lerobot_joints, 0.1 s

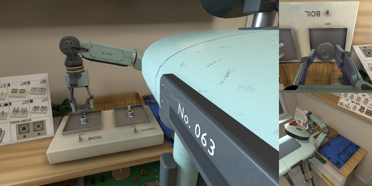R joints -3 113 -74 89 -66 105 -84, 535 394 151, 0 0 -100, -4 100 0, 56. Torso joints 581. Base. Camera -74 233 443, 91 -13 -39, -15 -99 -4
{"j1.pos": -2.9, "j2.pos": 113.0, "j3.pos": -74.0, "j4.pos": 88.6, "j5.pos": -66.3, "j6.pos": 105.4, "j7.pos": -84.2, "grip.pos": 47, "t1.pos": 580.5, "forward.pos": 0.0, "left.pos": 0.0, "turn_left.pos": 0.0}

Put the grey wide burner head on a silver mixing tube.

{"j1.pos": -3.9, "j2.pos": 112.4, "j3.pos": -75.0, "j4.pos": 88.3, "j5.pos": -67.4, "j6.pos": 104.5, "j7.pos": -84.4, "grip.pos": 43, "t1.pos": 580.6, "forward.pos": -0.1, "left.pos": 0.0, "turn_left.pos": 0.0}
